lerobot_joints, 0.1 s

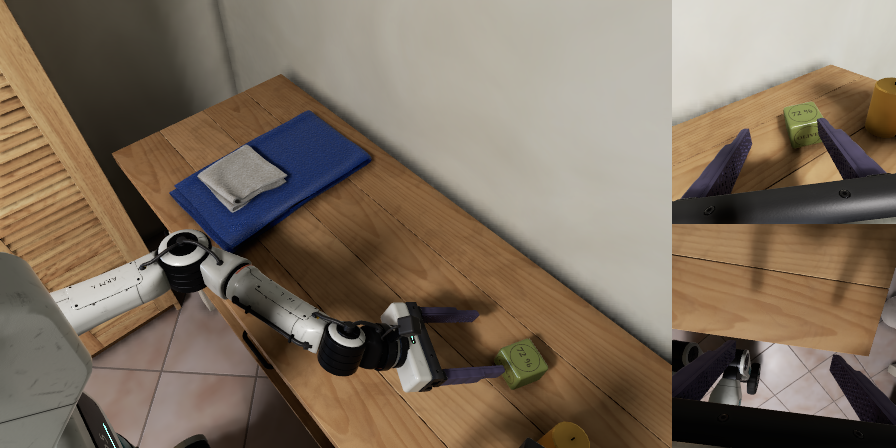R joints 120 64 -96 105 -72 107 -137, 407 -332 113, 0 0 -100, 0 -100 0, 128. L joints 85 -1 -87 75 25 -53 -111, 666 -175 77, 82 -42 -39, -45 -89 0, 90. Torso joints 139. Camera 280 -288 813, 39 49 -78, 77 -64 -2
{"right_j1.pos": 120.1, "right_j2.pos": 64.0, "right_j3.pos": -96.0, "right_j4.pos": 104.5, "right_j5.pos": -71.5, "right_j6.pos": 106.9, "right_j7.pos": -137.4, "right_grip.pos": 100, "left_j1.pos": 84.7, "left_j2.pos": -0.7, "left_j3.pos": -87.4, "left_j4.pos": 74.6, "left_j5.pos": 24.8, "left_j6.pos": -52.7, "left_j7.pos": -110.5, "left_grip.pos": 70, "t1.pos": 138.7}

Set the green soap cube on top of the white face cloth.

{"right_j1.pos": 120.0, "right_j2.pos": 64.0, "right_j3.pos": -96.0, "right_j4.pos": 104.6, "right_j5.pos": -71.6, "right_j6.pos": 106.9, "right_j7.pos": -137.4, "right_grip.pos": 100, "left_j1.pos": 82.3, "left_j2.pos": -4.3, "left_j3.pos": -88.5, "left_j4.pos": 70.1, "left_j5.pos": 19.8, "left_j6.pos": -49.1, "left_j7.pos": -108.5, "left_grip.pos": 75, "t1.pos": 138.8}
